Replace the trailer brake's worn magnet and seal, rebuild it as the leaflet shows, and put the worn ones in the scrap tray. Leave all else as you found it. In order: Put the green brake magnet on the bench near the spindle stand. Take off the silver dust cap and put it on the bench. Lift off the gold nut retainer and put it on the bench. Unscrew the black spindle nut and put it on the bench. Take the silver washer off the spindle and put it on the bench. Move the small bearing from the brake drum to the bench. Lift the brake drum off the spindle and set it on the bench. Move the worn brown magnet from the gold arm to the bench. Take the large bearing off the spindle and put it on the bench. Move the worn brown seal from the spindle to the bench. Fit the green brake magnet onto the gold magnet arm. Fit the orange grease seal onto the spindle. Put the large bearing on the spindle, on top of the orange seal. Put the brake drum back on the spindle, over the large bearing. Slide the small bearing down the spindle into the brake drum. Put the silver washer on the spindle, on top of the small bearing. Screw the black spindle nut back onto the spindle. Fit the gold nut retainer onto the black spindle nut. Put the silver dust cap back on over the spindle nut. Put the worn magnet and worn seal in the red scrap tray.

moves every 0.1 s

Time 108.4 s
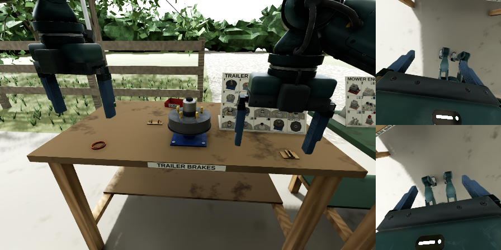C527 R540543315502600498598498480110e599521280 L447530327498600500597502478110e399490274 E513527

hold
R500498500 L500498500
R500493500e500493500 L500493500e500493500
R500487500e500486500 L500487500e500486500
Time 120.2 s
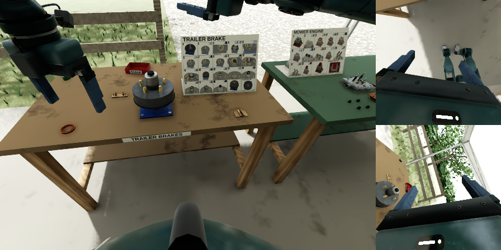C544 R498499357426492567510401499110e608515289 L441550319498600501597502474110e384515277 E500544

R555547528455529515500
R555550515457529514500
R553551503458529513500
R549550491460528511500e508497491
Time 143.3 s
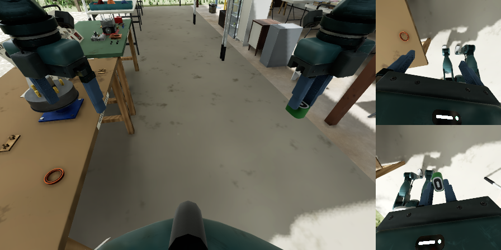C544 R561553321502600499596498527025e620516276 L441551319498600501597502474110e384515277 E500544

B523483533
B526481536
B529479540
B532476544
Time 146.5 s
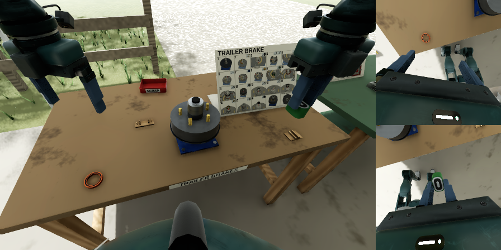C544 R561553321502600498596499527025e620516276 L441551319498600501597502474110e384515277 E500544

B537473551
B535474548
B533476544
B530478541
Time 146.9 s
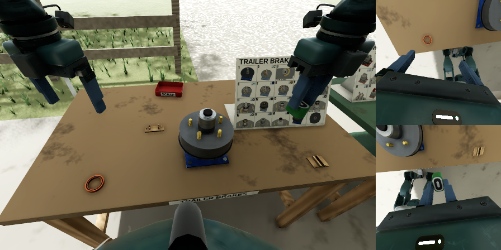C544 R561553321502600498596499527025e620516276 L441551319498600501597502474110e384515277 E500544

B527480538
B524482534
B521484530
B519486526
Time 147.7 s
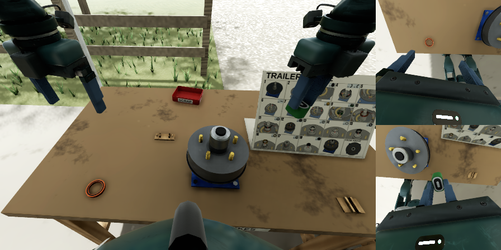C544 R561553321502600498596499527025e620516276 L441551319498600500597502474110e384515277 E500544

B504497505
hold
hold
hold
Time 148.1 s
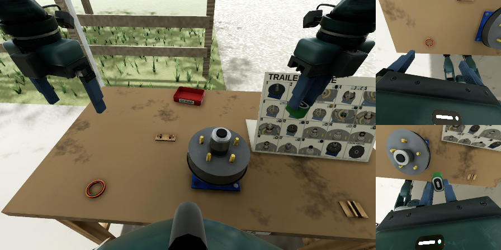C544 R561553321502600499596499527025e620516276 L441551319498600500597502474110e384515277 E500544

hold
B495499492
B487498481
B482498475
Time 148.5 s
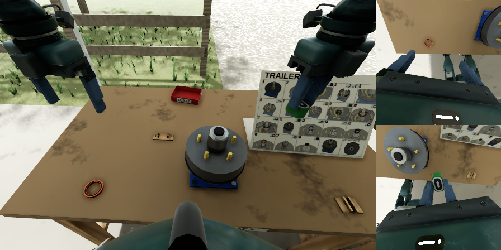C544 R561553321502600498596498527025e620516276 L441551319498600500597502474110e384515277 E500544

B487499482
hold
hold
hold
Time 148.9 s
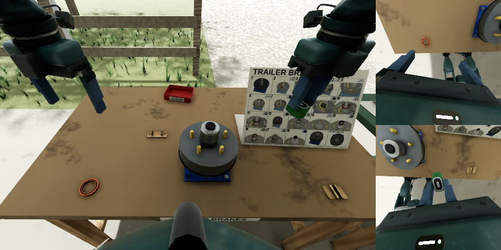C544 R561553321502600499596499527025e620516276 L441551319498600500597502474110e384515277 E500544

hold
hold
hold
R500501500 L501501501500500500464
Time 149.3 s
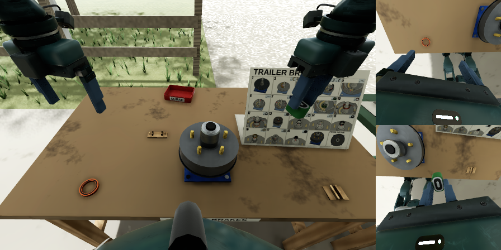C544 R561553321502600499596499527025e620516276 L441551319498600500597502474110e384515277 E500544

R502507500 L507502501
R503516499 L515504503
R505529499 L527508507
R506541498 L536511510
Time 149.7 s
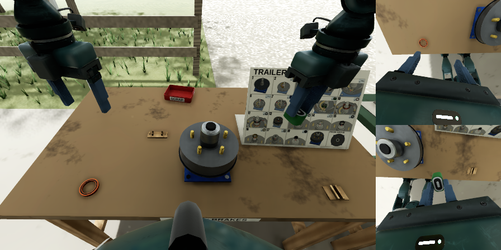C544 R563560321502600499596498527025e622519275 L448553321498600501596502474080e388514282 E500544

R508549498 L543514510
R510553498 L547517509e532496528
R510553498 L550517510e537496528
R508552497e505515494 L551516512e541498528
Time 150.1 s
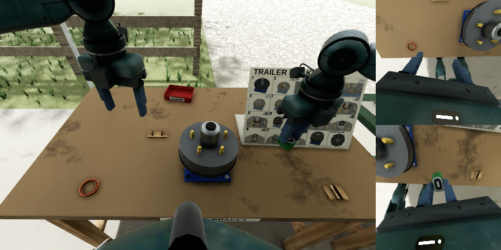C544 R566580320502600498596498527025e626528272 L465559324498600500597502474074e402512294 E500544

R507551497e503513497 L550515512e543501526
R506550498 L549513511e543502522
R506550499 L549514511e544503519
R507549499 L549515511
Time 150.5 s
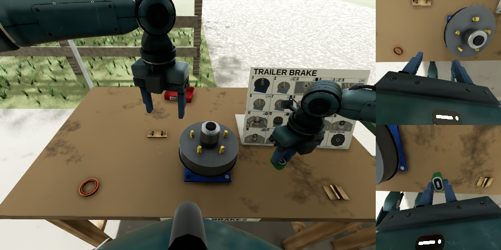C544 R569605319502600498596499527025e627534271 L489566330498600500597502474074e421513304 E500544

R506544498501500499500 L550514511
R505538498 L549513510
R502530499 L546512508
R500524499 L540511507
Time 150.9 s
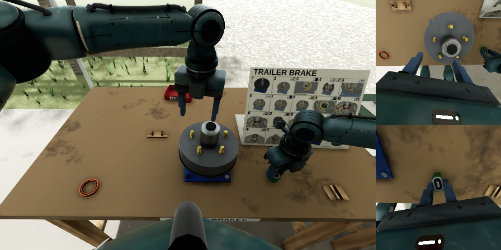C544 R571623319503600499596498527025e626541273 L510572334498600500597502474074e442517309 E500544

R498515500 L528508506
R498508499 L515505504e516501500
R499503500 L507502503
L503501502
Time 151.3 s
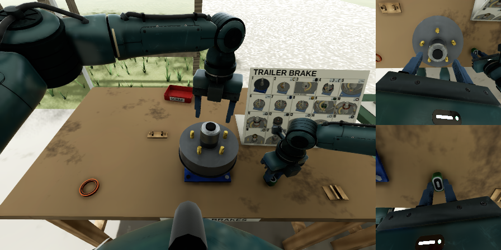C544 R571627319503600499596497527025e625542274 L519574336498600500597502474074e451519309 E500544

L501501501500501500500
L500501501
hold
hold
hold
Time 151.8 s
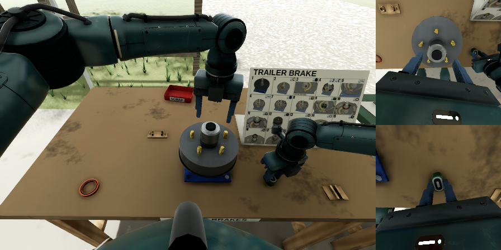C544 R571627319503600499596497527025e625542274 L519575336498600500596502473074e451519309 E500544

R499502500500500500515 L498506499
R499502500500500500512 L496513497
L497521498
R500499500 L500526499
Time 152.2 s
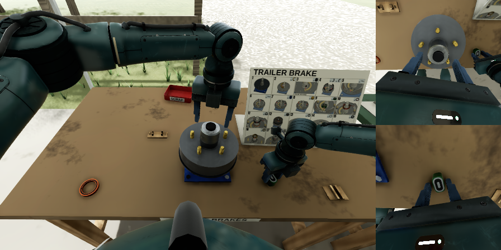C544 R571628319503600499596497527037e625543274 L518580335498600500596502473074e450522310 E500544

R501493500 L501526499
R501484500 L500522499
R501473501 L499516500
R503464503 L499511501
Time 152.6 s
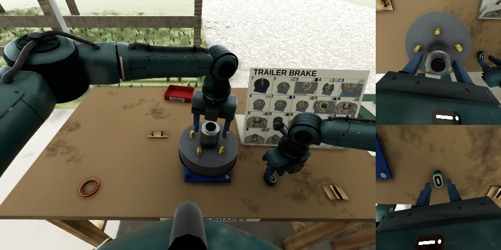C544 R571623319503600499596497527037e626541272 L518589335498600500596502473074e450527311 E500544

R507457505e506484492 L499506500
R509452506e505482490 Le501497500
R510449505e505484490
R510450504e504486491
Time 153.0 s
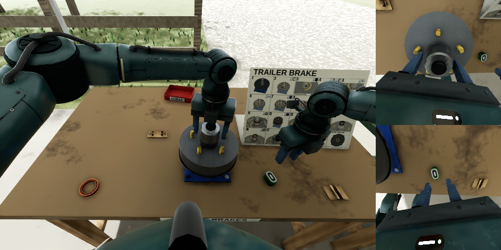C544 R574603321503600500596497527037e628533268 L518591335498600500596502473074e450527311 E500544

R509454503e502487494
R508460503
R505471502
R503482501
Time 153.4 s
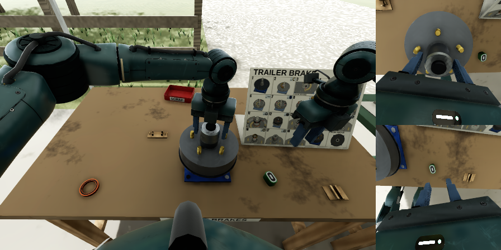C544 R578583322503600499596498527037e629529266 L518591335498600500596502473074e450527311 E500544

R501491501
hold
hold
hold
R500501500500500500514 L500500500500500500473
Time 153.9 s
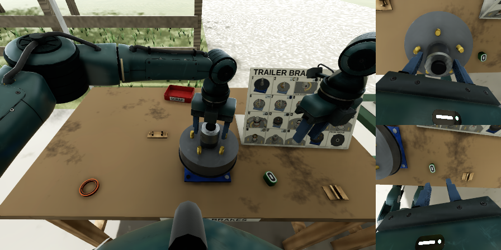C544 R578581322503600499596497527037e629529266 L518591335498600500596502473074e450527311 E500544

L500500501500501500500
hold
L500500500500501500500
hold
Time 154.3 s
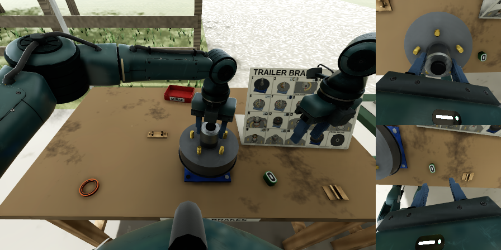C544 R578581322503600499596497527051e629529266 L518591335498600500596502472058e450527311 E500544

hold
L498496500500499500500
L498491500
L498485500500499500500
R499499500 L498481500
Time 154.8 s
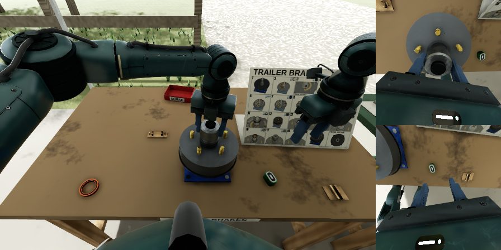C544 R578581322503600499596497527051e629529266 L517588335499600500596502473058e449525311 E500544

R493501503 L499474500
R484502506 L497467502500501500500
R471501508 L483474506500507500500
R460501510500500501500 L468488510500513500500e474494499
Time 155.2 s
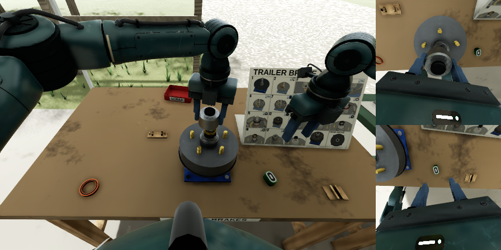C544 R571582325503600499596498527051e626528272 L514576336498600501595502469058e446520310 E500544

R453501513e475492535 L459502512500516500500e467501499
R451501513e470491537 L457511512499518500500e466506498
R450500512e467493536 L456518512499519500500e466510497
R450500512e464495534 L456520512500518500500
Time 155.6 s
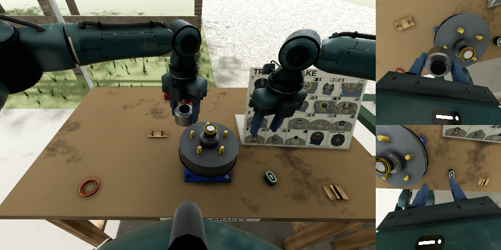C544 R550582330502600499596498527051e613524287 L496580342499600500584501445058e431522309 E500544

R449500512e461496532 L455522512500518501500
R449500512e460498529 L456523513500518501500
R452500511e460498525 L457522514500518500500
R457499510 L457520514500518500500
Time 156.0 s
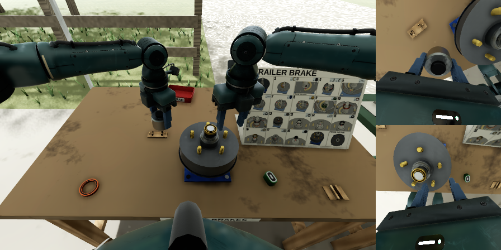C544 R529582335502600499596498527051e596523300 L476590348499600501566501425058e418528306 E500544

R469499507 L457520514501519500500
R481500504 L458522514501519500500
R490500503 L458523514500518500500
R495500502 L458524514500518500500
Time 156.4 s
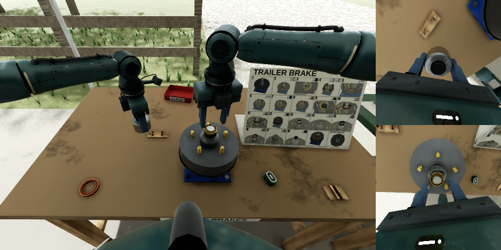C544 R519582338502600499596498527051e587523304 L457599355500600501543501410058e408534302 E500544

L458524514500518500500e487510493
L458524514500519501500e491509495
L457523514501519501500e490511493
L456523514501518500500e492514495
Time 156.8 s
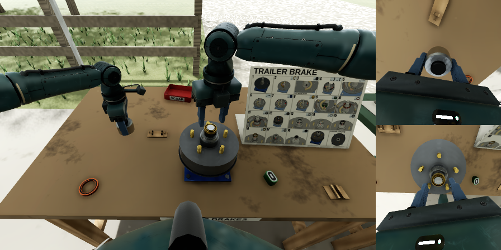C544 R518581338502600499596498527051e587523304 L439609362499600501516501401058e403538299 E500544

L458520513500517500500e495510495
L463518511500515500500
L474512508500511500500
L485506505501507500500
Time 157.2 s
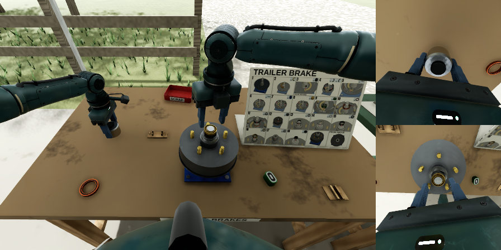C544 R518582338502600499596498527051e587523304 L423618367500600501495501400058e402544298 E500544

L494502503501504501500
L496500502
L499499501500501500500
hold
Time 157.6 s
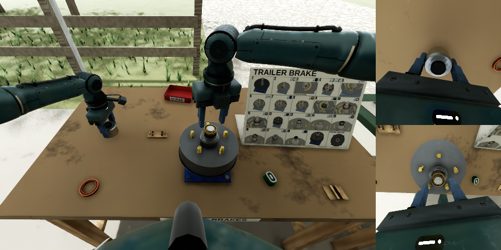C544 R518582338502600499596498527051e587523304 L421618368500600502491502400058e402544298 E500544

hold
L500500500
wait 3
R500505500 L500506500
R500510500 L500513500
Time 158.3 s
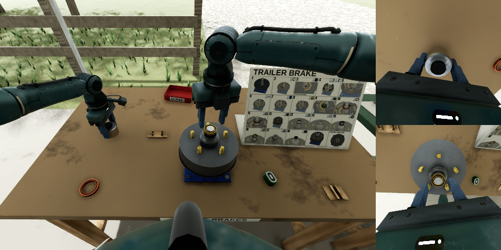C544 R518583338502600499596498527051e587524305 L421620368500600502490502400058e402545299 E500544

R500513500 L500519500
R499514500 L500521500
R500512499 L500516500
R500507500 L500509500
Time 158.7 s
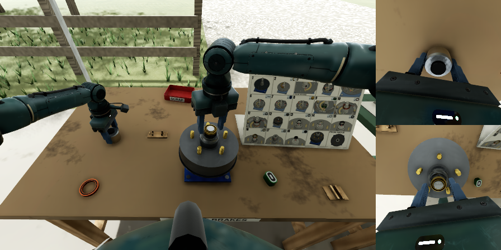C544 R518588337502600499596498527051e587527305 L421627368500600502490502400058e404549299 E500544

R500503500 L501504500
R500501500
hold
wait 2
R500500501500500500473 L501502500500501500514
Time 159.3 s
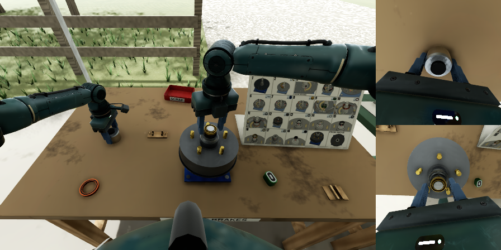C544 R518589338502600499596498527051e587527305 L421628369500600502490502400058e405550299 E500544

L501502500500501500512
L501502500500501500500
L500499500
L500491500500499500500
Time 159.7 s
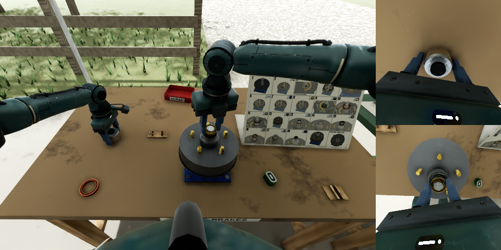C544 R518589338502600499596498527036e587527305 L422628368500600502489502401070e405550299 E500544

R500499500 L501482499
R500496500 L506471496500502500500e491483498
R500491500 L514465493500506500500e490478496
R499485500 L526468491500511500500e495481498
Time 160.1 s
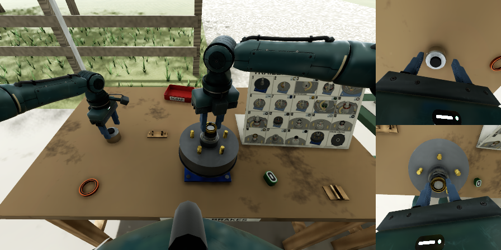C544 R518586338502600499596498527036e587526305 L426615367500600502484502401070e401543298 E500544

R501485500 L536475490499516500500e504486504
R513487500e508489495 L541480490499519500500
R527488498e522491489 L542480489500519500500
R539494496e533499484 L542479488500519500500
